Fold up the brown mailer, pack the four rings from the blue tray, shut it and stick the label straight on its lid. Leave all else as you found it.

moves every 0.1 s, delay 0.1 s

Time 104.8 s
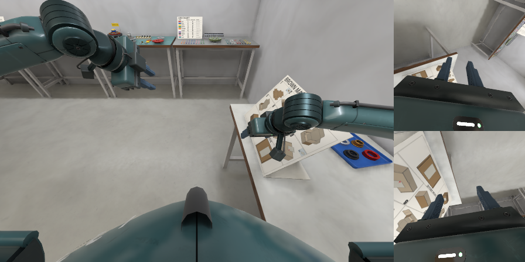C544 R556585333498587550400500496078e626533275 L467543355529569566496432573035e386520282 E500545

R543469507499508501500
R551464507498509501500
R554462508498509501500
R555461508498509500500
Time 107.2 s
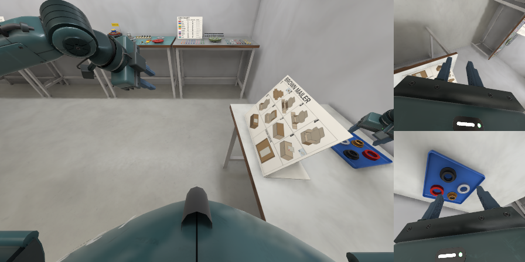C544 R682607342524594525427500568078e631541265 L467543355529569566496432573035e386520283 E500545

R509515493500503500500
R503506498
hold
hold
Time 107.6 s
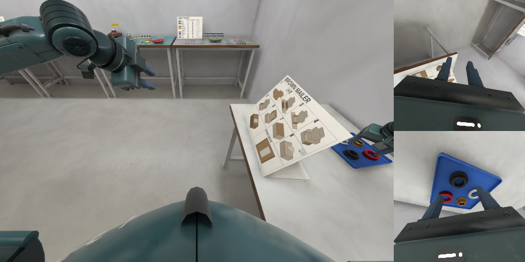C544 R686613339525594524430500571078e630543266 L467543355529569566496432573035e386520283 E500545

hold
hold
R500499499
hold
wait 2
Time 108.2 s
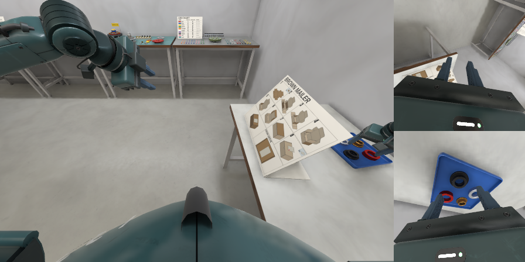C544 R686612339525594524430500571078e630543266 L467543355529569566496432573035e386520283 E500545

R501507503
R503514504500500500485
R503523505
R503527505
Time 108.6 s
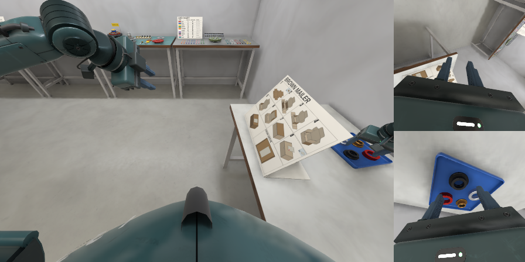C544 R686616340525594524430500571073e629545268 L467543355529569566496432573035e386520283 E500545

R502526504
R501519502
R500511501
R500505500
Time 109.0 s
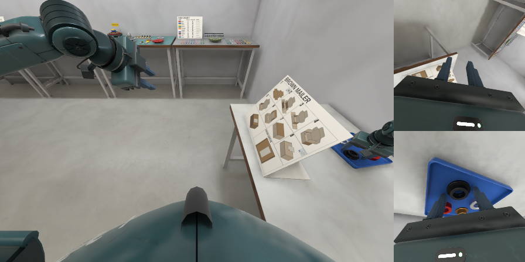C544 R687626341525594524430500571063e623552277 L467543355529569566496432573035e386520283 E500545

hold
hold
hold
R501500500500500500460
R501500500500500500460
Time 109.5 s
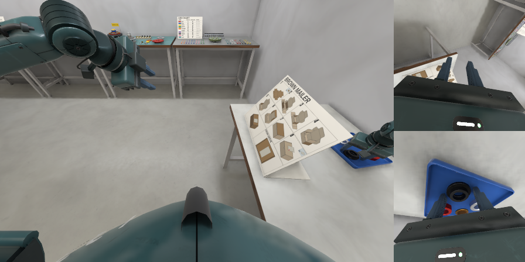C544 R687626341525594524430500571063e622553278 L467543355529569566496432573035e386520283 E500545

R500500500500500500460
R500500500499500500490
R500500500499500500490
R499500501500500500490
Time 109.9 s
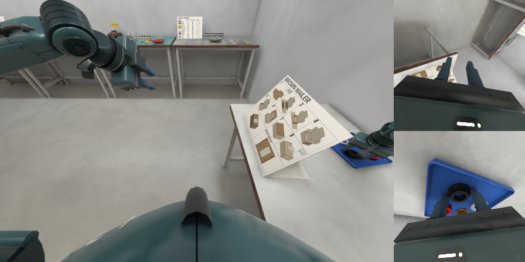C544 R687626341525594524430501571053e621554279 L467543355529569566496432573035e386520283 E500545

hold
hold
hold
hold
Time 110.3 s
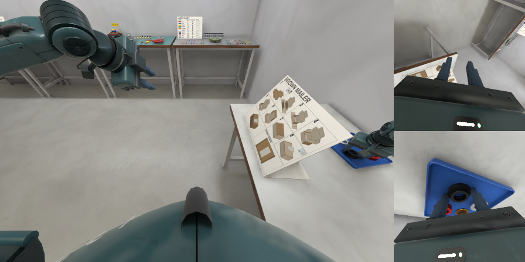C544 R687626341525594524430501571053e621554279 L467543355529569566496432573035e386520283 E500545

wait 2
R500493500
R500484500
R498470499
R493459498501499501500e522467469
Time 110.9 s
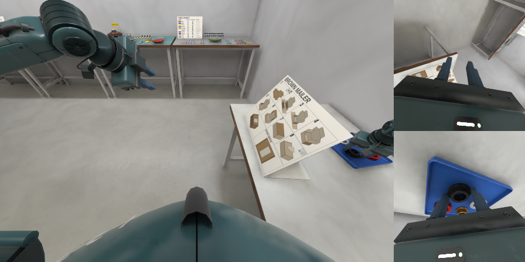C544 R687623341525594524430501571053e623551276 L467543355529569566496432573035e386520282 E500545

R486450497501497501500
R478446495501495502500
R472442496502494502500
R470440495502493502500
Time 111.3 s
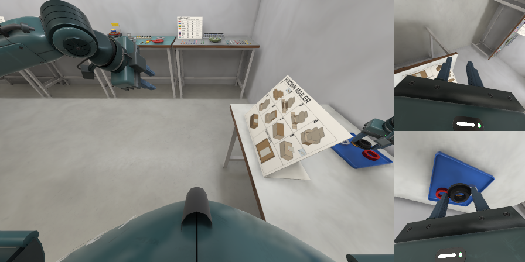C544 R682604340523594526427499568053e632539262 L467544355529569566496432573035e386520283 E500545

R470442495502493501500
R473448496502494501500
R480461497501496501500
R487475498500497501500
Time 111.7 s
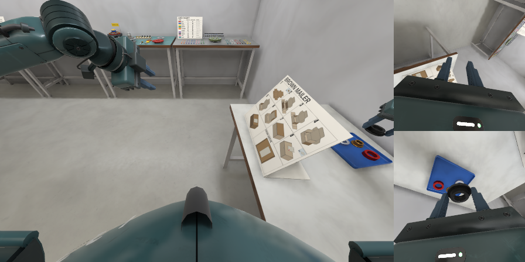C544 R670581338519593531421496562053e636534250 L467544355529569566496432573035e386520283 E500545

R494488500500498501500
hold
hold
hold
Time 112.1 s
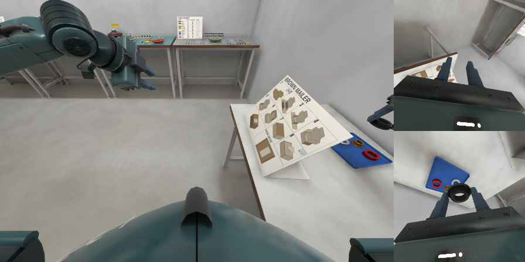C544 R667574338517593531420495559053e636533249 L467544355529569566496432573035e386520283 E500545

B499500499
B493501492
B483503478
R500499498 B470506461
B459509446
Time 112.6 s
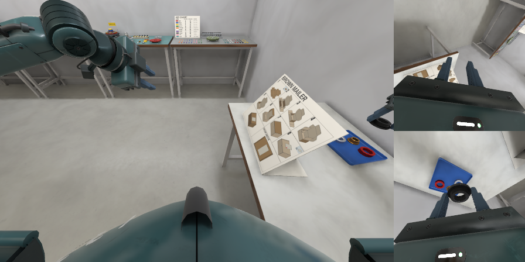C545 R667575338517593531420495559053e636533244 L467544355530569566496432573035e386520282 E500545

B451511436
B447513429
B445513427
B446513429
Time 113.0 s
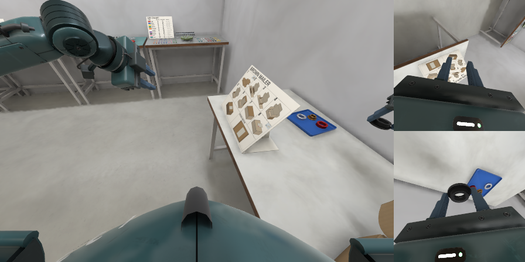C544 R666574338517593531420495559053e636533242 L467544355529569566496432573035e387520283 E500545

B451511435
B459509444
B469507457
B480504473
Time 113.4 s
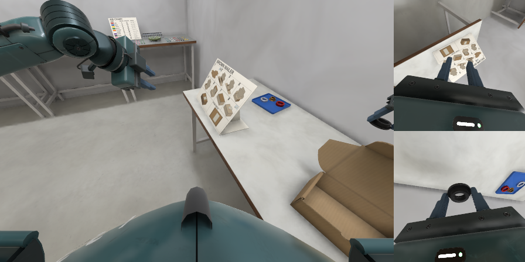C544 R666574338517593532420495559053e636533246 L467543355529569566496432573035e386520283 E500545

hold
hold
hold
hold
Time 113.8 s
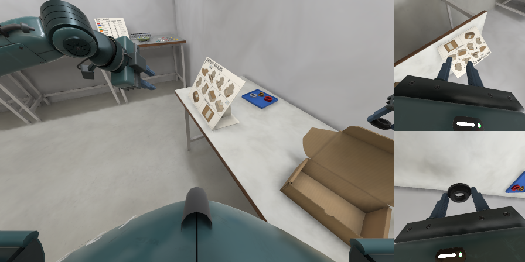C544 R666574338517593532420495559053e636533249 L467543355529569566496432573035e386520283 E500545

hold
hold
hold
hold
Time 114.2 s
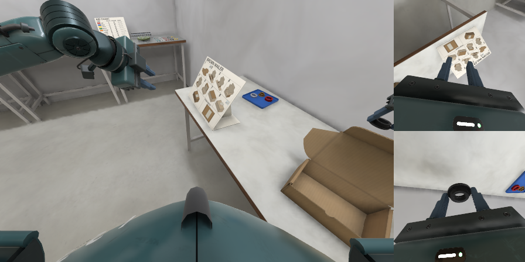C544 R666574338517593531420495559053e636533249 L467544355529569566496432573035e386520283 E500545

hold
B500500496
B500500485
B500499469
B500499454
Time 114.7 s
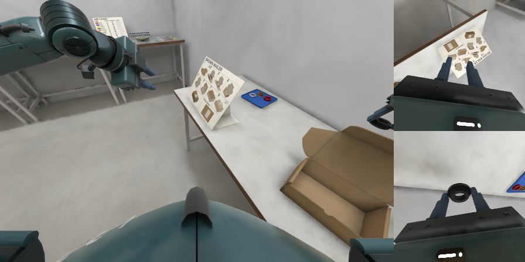C544 R666574338517593531420495559053e637533247 L467544355530569566496432573035e387520284 E500545

B500499442
B500499433
B500499427
B500499425
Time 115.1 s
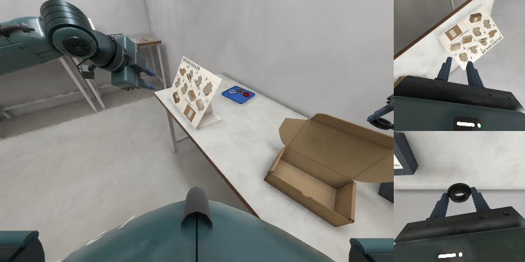C544 R666574338517593531420495559053e636533249 L467544355530569566496432573035e386520283 E500545

B500499427
B500499432
B500499440
B500499452
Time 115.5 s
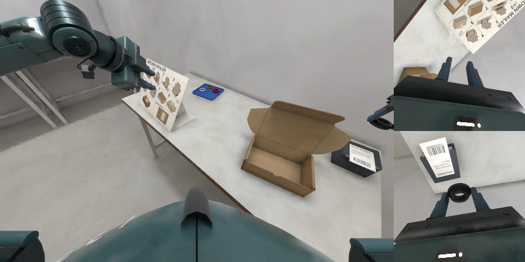C544 R666574338517593532420495559053e636533246 L467544355529569566496432573035e387520285 E500545

B500499466
B500500481
hold
hold
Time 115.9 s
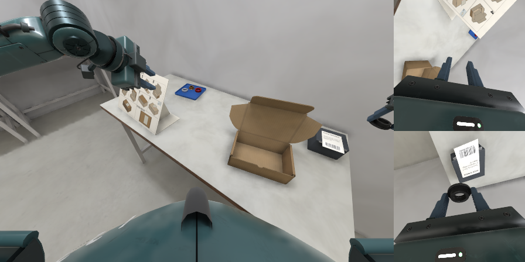C544 R666574338517593532420495559053e636533249 L466544355529569566496432573035e385520283 E500545

hold
hold
hold
R490502498499499500500
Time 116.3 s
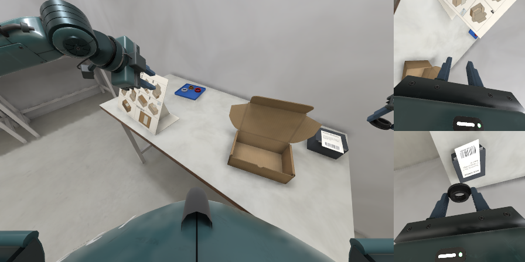C544 R666574338517593531420495559053e636533249 L467544355529569566496432573035e385520283 E500545

R479506496
R463511493498498501500
R451515491497496501500
R441517490496495501500
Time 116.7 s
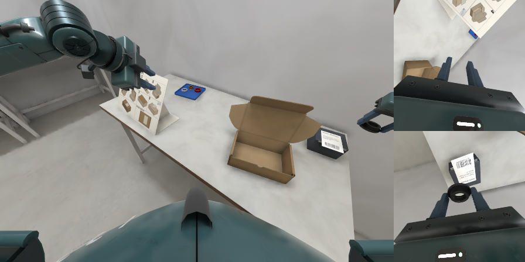C544 R655578336516594530418496557053e636534246 L467544355529569566496432573035e385520283 E500545

R437519489496495502500
R435520487496496502500
R435521487496496502500
R435521488495495502500
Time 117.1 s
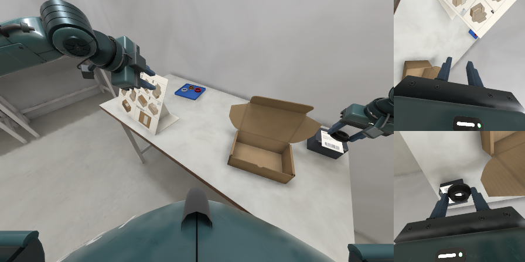C544 R630585331513596526415498552053e637535243 L467544355529569566496432573035e386520283 E500545

R436522491495495502500
R437522496496495501500
R438522502496495501500e493501537
R439519512496495502500e487500548
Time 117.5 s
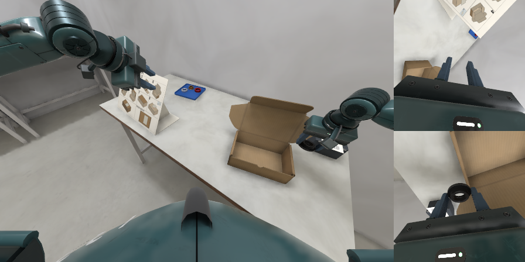C544 R603595328510597521411499546053e636536250 L467544355529569566496432573035e386520283 E500545

R439515521496495502500e480500556
R440513528496495501500
R443512530497496501500
R450517527497496502500
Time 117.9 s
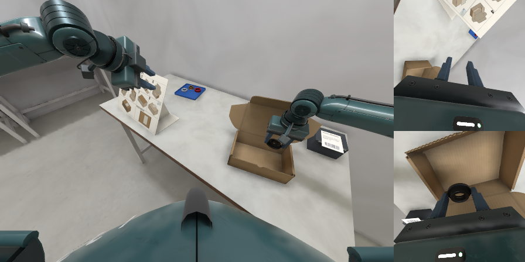C544 R578601337507599515408501540053e628536272 L467544355529569566496432573035e386520283 E500545

R460524521498497501500
R475535513499498501500
R488542507
R497541502e493515505
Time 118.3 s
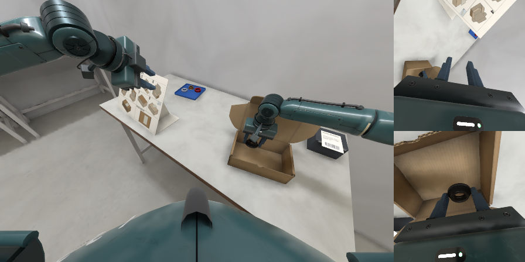C544 R564615345505599512407500537053e615544289 L467544355529569566496432573035e386520283 E500545

R501535500e495511503
R501523500
R501514500500500500514
R500506500500500500512
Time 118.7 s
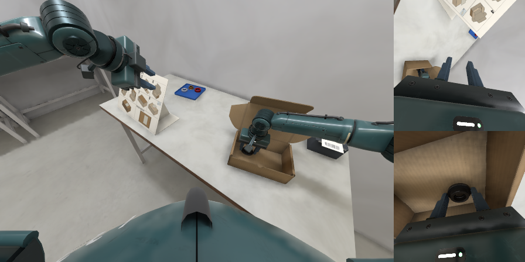C544 R563625345505599513407500537054e613547290 L467543355529569566496432573035e386520283 E500545

hold
R500501500
hold
hold
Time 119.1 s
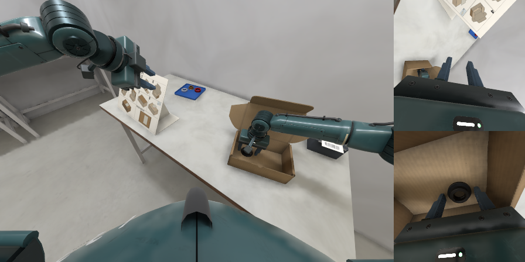C544 R564627345505599513407500537067e613548290 L467544355529569566496432573035e386520283 E500545

hold
hold
hold
R500491500
R500481500
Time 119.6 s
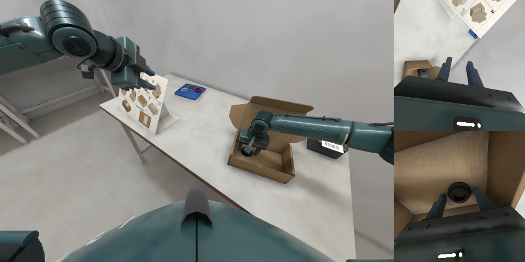C544 R564627345505599513407500537065e613548290 L467544355529569566496432573035e386520283 E500545

R500466501
R502456500
R509453495500502499500
R519458489500504499503
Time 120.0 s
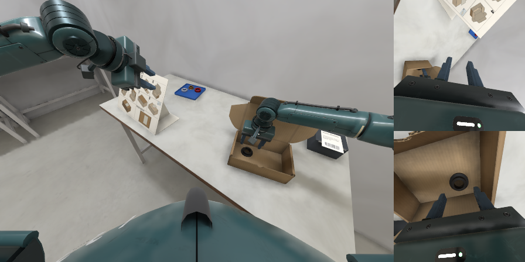C544 R564612345505599513407500537065e615543289 L467544355529569566496432573035e386520283 E500545

R534469481501508498500e524484472 Le500500500
R547479473501511497504e529486462
R555486468501513497500
R558487467502514497504
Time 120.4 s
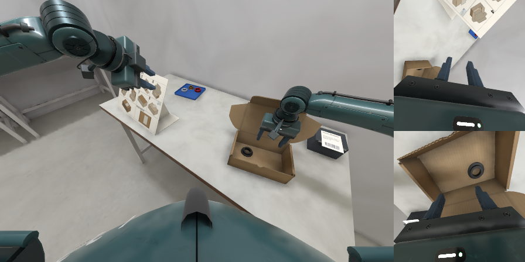C544 R579599336510599514412502548072e624536278 L467543355530569566496432573035e386520283 E500545

R560488471502515497500
R561489476501514497500
R563490483501514496500
R565491489502514496500
